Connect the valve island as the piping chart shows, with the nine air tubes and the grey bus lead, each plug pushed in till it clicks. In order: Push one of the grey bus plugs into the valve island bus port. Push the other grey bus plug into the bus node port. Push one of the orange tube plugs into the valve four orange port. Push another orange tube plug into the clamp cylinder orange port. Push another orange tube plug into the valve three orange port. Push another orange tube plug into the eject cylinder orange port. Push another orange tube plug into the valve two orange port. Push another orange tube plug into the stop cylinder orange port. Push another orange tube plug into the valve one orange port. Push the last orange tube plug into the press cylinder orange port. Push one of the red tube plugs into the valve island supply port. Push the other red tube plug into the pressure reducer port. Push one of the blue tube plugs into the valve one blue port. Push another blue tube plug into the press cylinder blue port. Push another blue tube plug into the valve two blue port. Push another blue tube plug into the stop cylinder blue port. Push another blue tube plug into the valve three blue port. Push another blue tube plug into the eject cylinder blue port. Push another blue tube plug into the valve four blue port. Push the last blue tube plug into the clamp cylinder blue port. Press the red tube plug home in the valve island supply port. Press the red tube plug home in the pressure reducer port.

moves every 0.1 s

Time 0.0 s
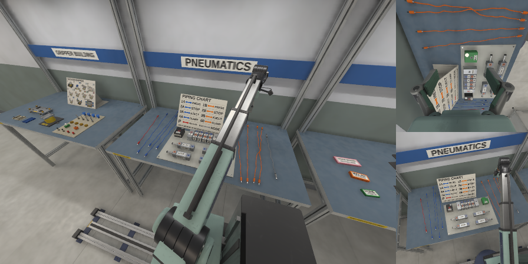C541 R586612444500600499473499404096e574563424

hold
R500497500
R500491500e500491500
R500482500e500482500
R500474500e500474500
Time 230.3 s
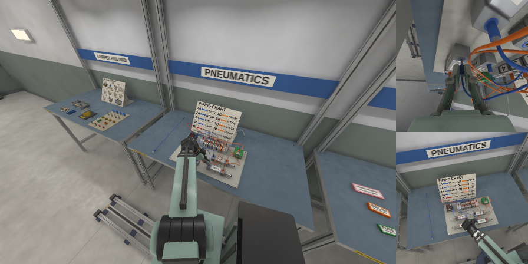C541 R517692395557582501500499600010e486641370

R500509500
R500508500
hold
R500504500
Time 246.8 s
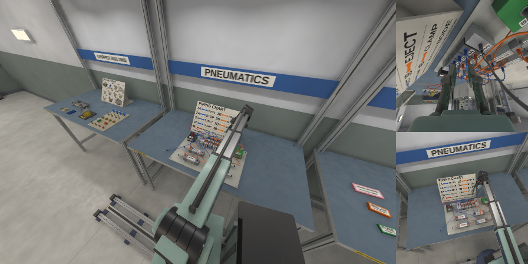C541 R560673456452587493512499401024e577626438

R468466500500531482500
R462477495499533483500
R460485493498534485500
R458490491497534486500
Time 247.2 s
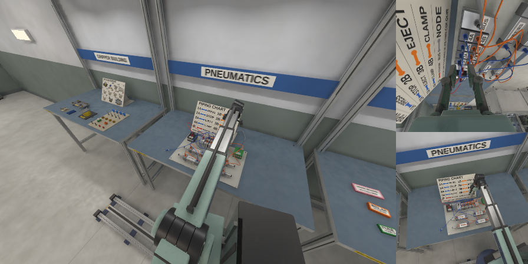C541 R548665454471595507473499404024e557613428

R457494490495535487500
R457497489494535488500
R456499488493535489500
R455500488492535490500
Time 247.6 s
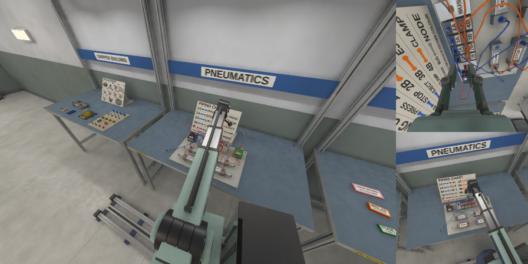C541 R533664450489599508436499423024e534610422

R454502488491535491500
R454504489490536492500
R455507489489536493500
R456509489488536495500
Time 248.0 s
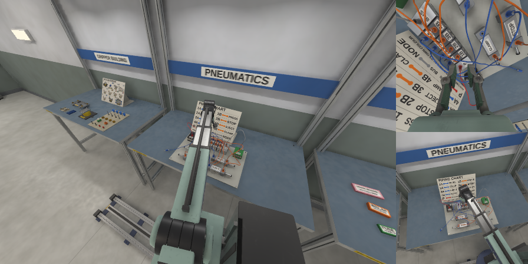C541 R517665446500600499410499457024e514610422

R457511490488535496500
R457511491487535497500
R457512491487535499500
R457513491486535500500
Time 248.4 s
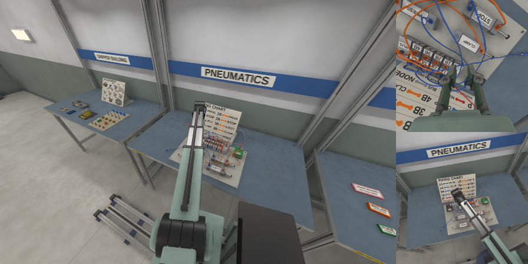C541 R502669443499599484400499498024e501614427

R458514490486535501500
R458515491486535503500
R459517492487535504500
R460518494487535506500
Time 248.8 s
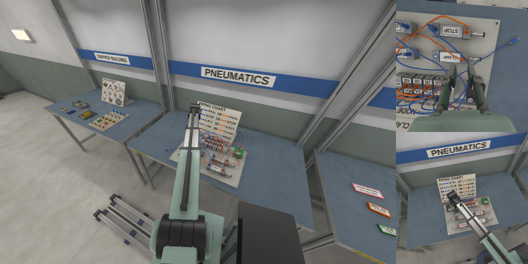C541 R487674440487595471408499539024e494620432

R460518495487535507500
R461518496487535509500
R461519497488534511500
R463520498489534513500
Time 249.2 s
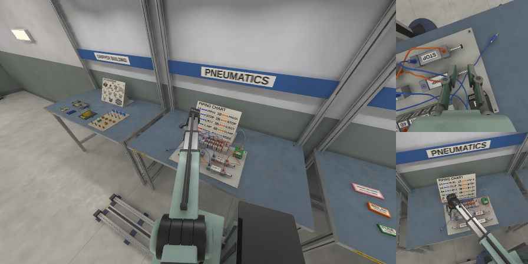C541 R473681438464587467431499572024e493629433

R464520500489534514500
R465521501490533516500
R466523503491532518500
R468524504493530519500
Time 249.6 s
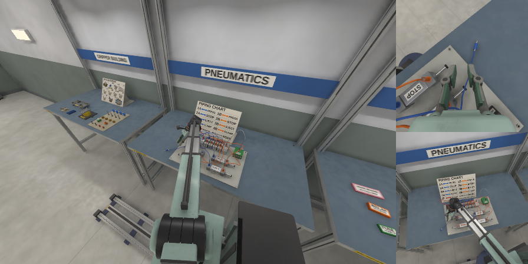C541 R462687439441576474460500591024e495642429

R472523506494528519500
R477519507496523517500
R483514507498517514500
R490509505500511510500
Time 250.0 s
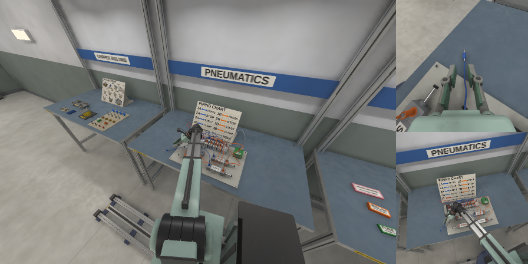C541 R453695441420560491489500599024e497655423

R495505502500506505500
hold
hold
hold
R491506500
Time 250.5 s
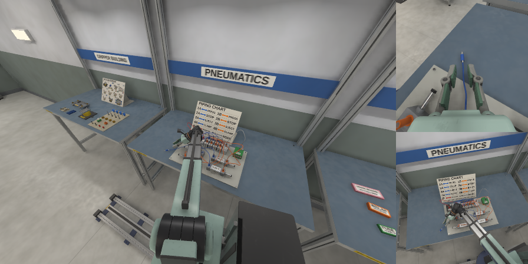C541 R452696441418557494492500600024e498658421

R481513499501499499500
R470519497
R467522496500498499500
R470523496
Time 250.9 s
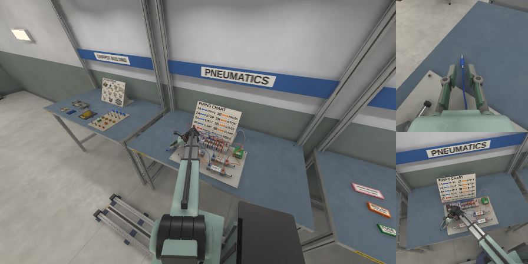C541 R444701441419558493491499600024e490662421

R475521497500499500500
R483518498500499501500
R489514498
R495509500
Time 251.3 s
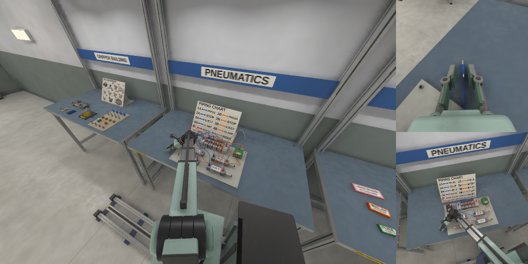C541 R437708440419557492490500599024e484668421

hold
hold
R499503500500500500490
R499503500500500500490
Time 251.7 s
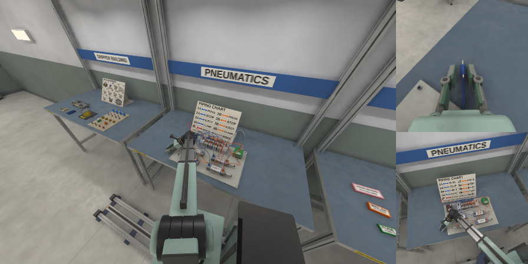C541 R437708440418557492490500599024e484669421

R499503500500500500490
R499503500500500499478
hold
hold
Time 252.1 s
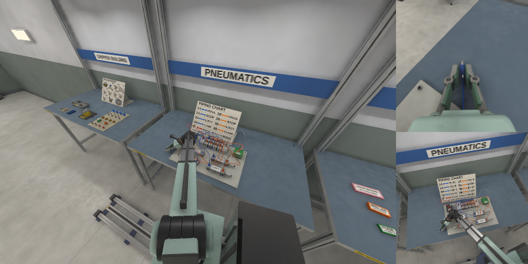C541 R437708440418557492489500599011e484669421

R499503501500500500500
hold
R500501501
R502493501500500497500
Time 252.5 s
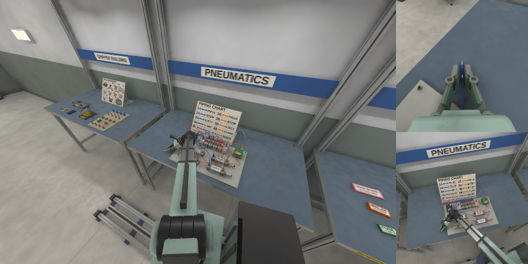C541 R437708440418557491489500599010e484669421

R506482501501499494500
R513465500502495489500
R520453498503489485500
R525449497504481481500
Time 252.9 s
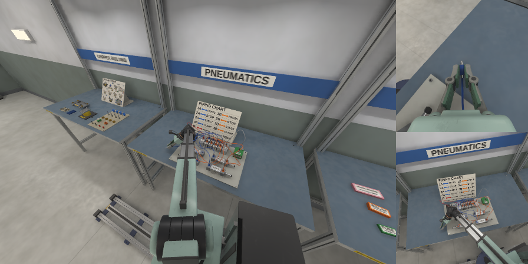C541 R441696439428568487482499598010e484656422

R529450495505475480500
R531454495507472480500
R533457494508470481500
R533460493510469482500
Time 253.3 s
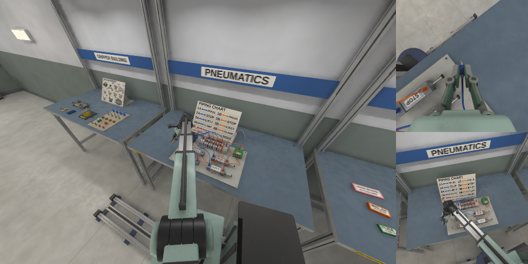C541 R452680438452584475451498587010e481634428

R533461492511469483500
R534464491513469484500
R535467491514470485500
R537471491515470487500
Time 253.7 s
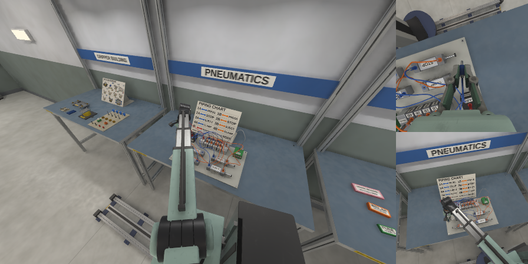C541 R463669435475594475426498567010e478618425

R539473491516469488500
R540478491517469490500
R541483490518470491500
R542489489519470493500
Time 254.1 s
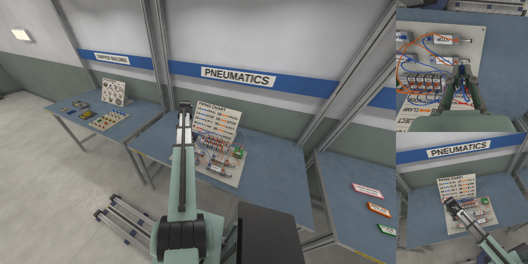C541 R478661431495600492405498532010e481608414

R543494488520470494500
R542499489520470496500
R540504490521471498500
R538510491521471500500
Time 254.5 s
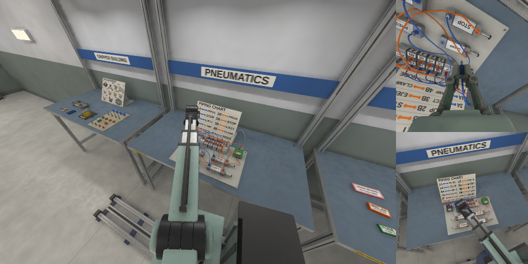C541 R493661428498599515400498496010e491608397

R537515491521470502500
R534522491520470504500
R531527492520471506500
R528534492520471508500
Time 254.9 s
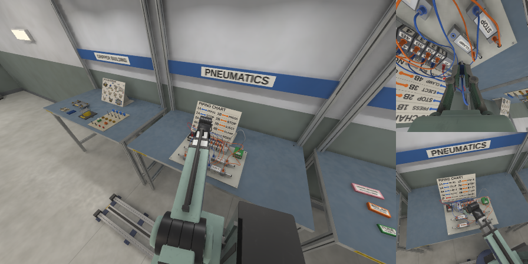C541 R504669425483592535408498461010e506616382

R525539492519472509500
R521545494515476508500
R516547497511482506500
R509541499506489504500
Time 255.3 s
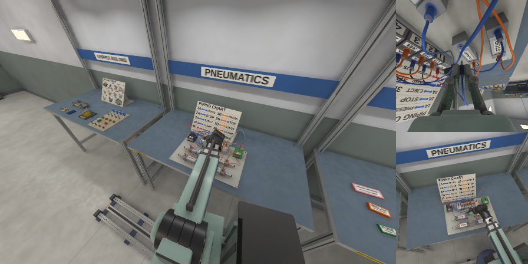C541 R510682423466583543421499439010e521633375

R504531499
R501517498
hold
R500502499
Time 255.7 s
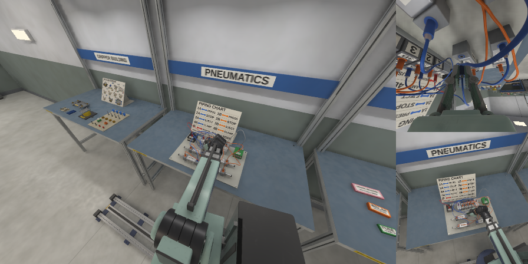C541 R512690423462582543424499435010e524640375

hold
hold
R500494500
R500488499
R499480499500499500500
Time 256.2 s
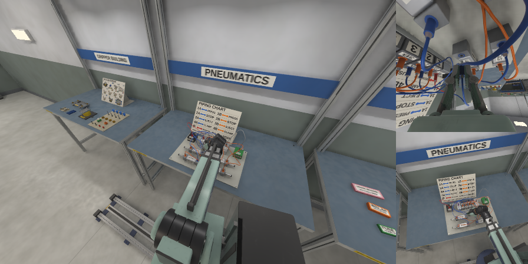C541 R511689423462582543424499436010e524639375

R498476499500498500500
R494479496500493500500
R489485492500489500500
R487493490501487500500
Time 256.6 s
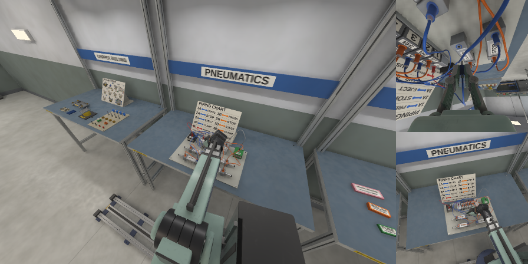C541 R510682422460582540428499431010e524633375

R489497491501488500500
R493499495
R497500498
hold
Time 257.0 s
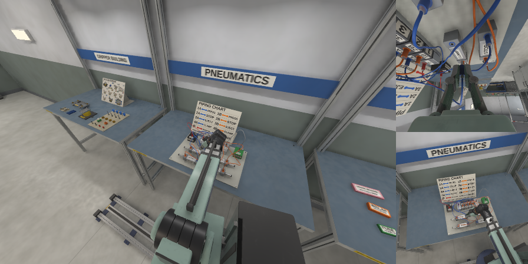C541 R507681419456582537436500423010e523633375

hold
R501504498500503500500
R502508496500507500500
R502514495500510500500
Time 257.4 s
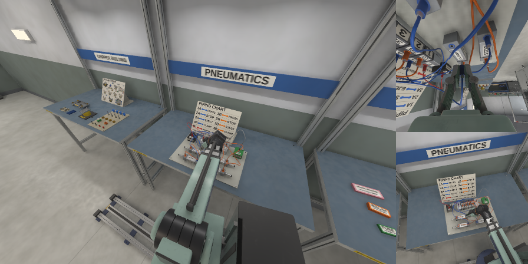C541 R507682419457582539432499426010e523633373

R502519496500510500500
R503522499499507500500
R504522503499504500500
R506516508500503500500
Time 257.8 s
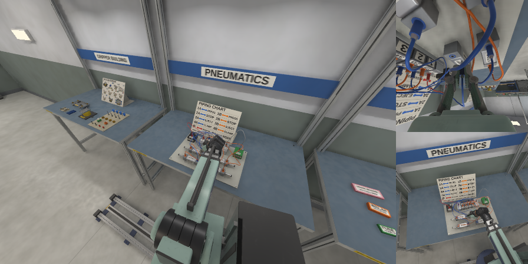C541 R508690419460582541427499432010e522639371

R509508513500504500500
R509503513500504500500
R508501511500503500500
hold
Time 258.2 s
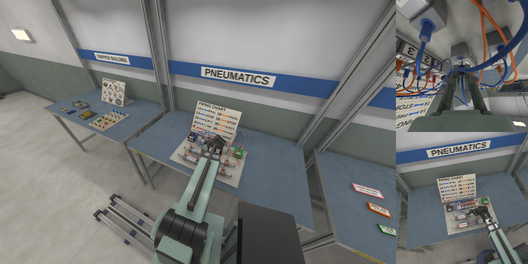C541 R511691423462582543424499435010e523641374

hold
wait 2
R500502501
R500504501
R500506501
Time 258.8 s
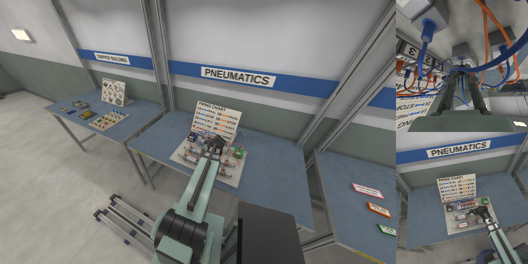C541 R511692423462582543424499435010e524641375

R500507501
R500508500
R500508500
hold
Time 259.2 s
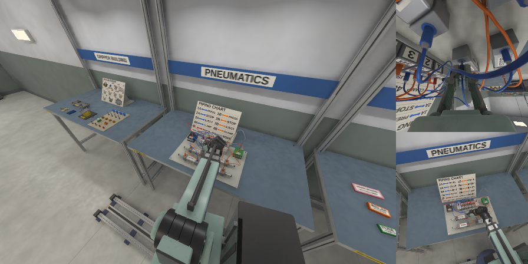C541 R511694423462582544424499436010e524643375

hold
hold
hold
R499505500
R500509500
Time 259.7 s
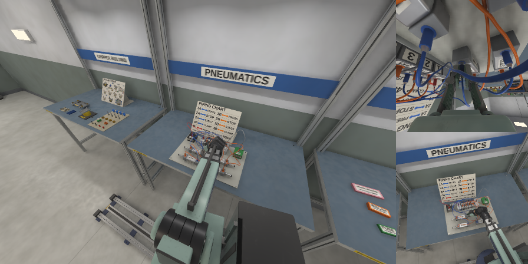C541 R511695423462582544424499436010e524644375

R500511500
R500512500
hold
hold
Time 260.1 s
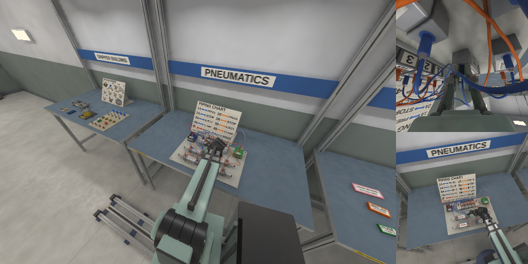C541 R512697424462581545424499436010e524646375

R500503500498500499500
R500500500
R500499500
hold
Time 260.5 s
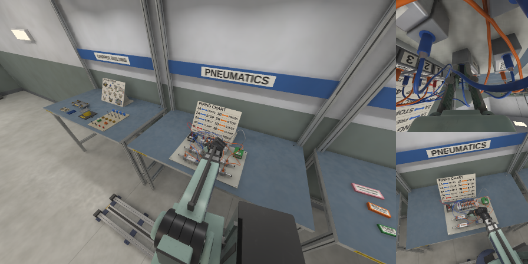C541 R511696423462582544423499436010e524645375

R500499500
hold
hold
R500499500500500500518
hold
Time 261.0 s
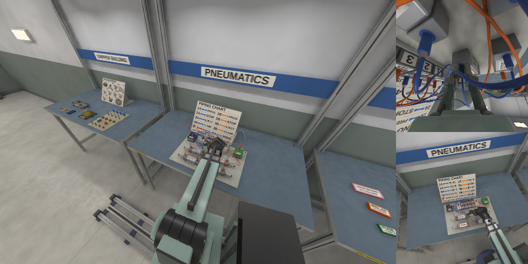C541 R511696423462582543424499436010e524645375

hold
hold
hold
hold
R502495497
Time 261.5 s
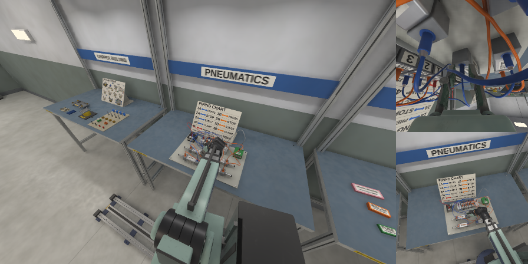C541 R511696423462582543424499436028e524645375

R506486492
R512473487
R518460482499500499500
R516450491495499496500
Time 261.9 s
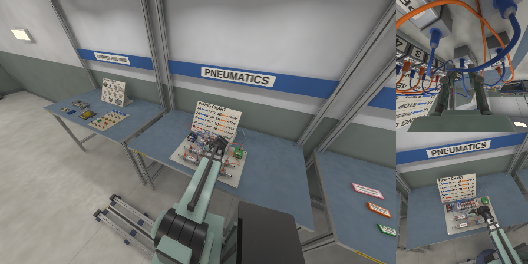C541 R515688420463582543424499436028e526638372

R508445510489498490500
R497446532483497485500
R488452549479497482500
R482461558477497480500
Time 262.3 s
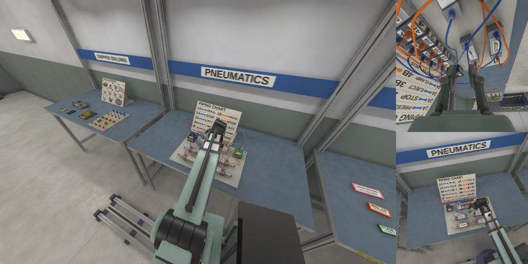C541 R516670426474593528425499433028e522619387

R479471564477496479500
R477480567477496478500
R476486569477496478500
R475492569477496477500
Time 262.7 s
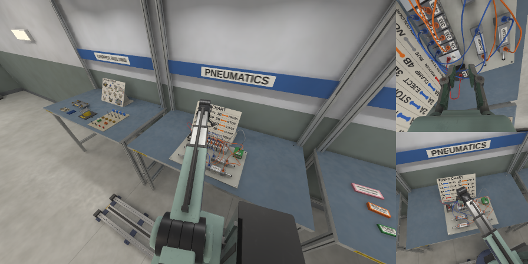C541 R510662446496600503428499431028e506608424

R475495570477496477500
R476503564479496478500
R480512555482497481500
R486521539487498486500
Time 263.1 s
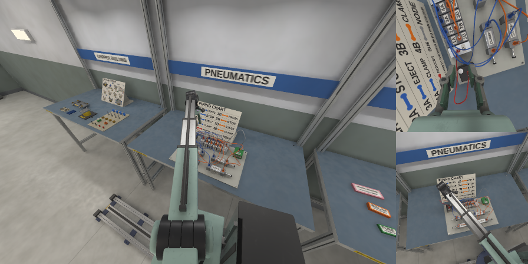C541 R501662471525594475431499427028e486611460

R492525521
R497521508
R499513501
R500505500
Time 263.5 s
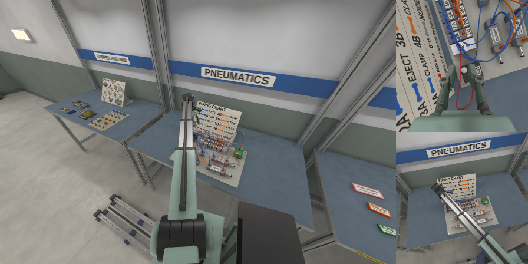C541 R499669477532590469432499427028e481619469

hold
hold
R500509503501503501496
R500518506501506501500
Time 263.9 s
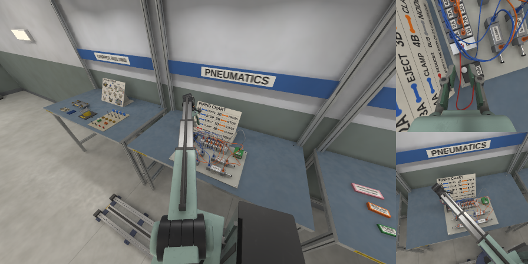C541 R498670477531590470431499427028e481619469

R500529508502507502500
R500535507502507502500
R501538504501505501500
R502538501501503501500
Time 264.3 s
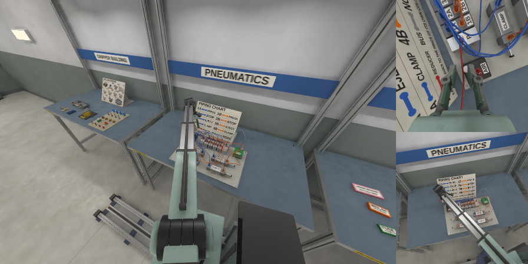C541 R499682479527591469425499433024e483629471

R508532493
R515524483
R522515475
R525509472
